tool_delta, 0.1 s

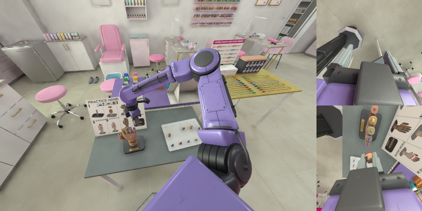R -137 523 391, 1 100 0, -59 0 81, 21. L -493 430 -191, 0 100 0, -75 0 66, 94. Head -42 45. Camera 800, 0 71 71, 100 0 0

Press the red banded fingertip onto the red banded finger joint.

R552518487500501522479 L500500500500500500500
